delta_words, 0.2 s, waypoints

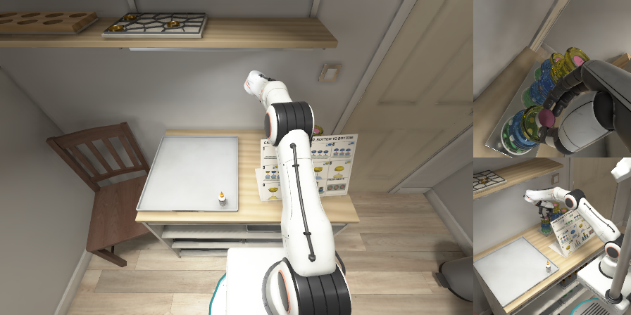R 218 673 764, 1 100 0, 100 -1 -1, 30, tips 21 40 177, 34 93 178, 9 90 178, -14 60 83, -31 58 75. Base. Head 0 50. Camera 828, 0 77 64, 100 0 0

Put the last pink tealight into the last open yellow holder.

R left 1 down 1 near 1 close 15t500506499i500498499m500498499r500500500l500500500 B500500500 E499500
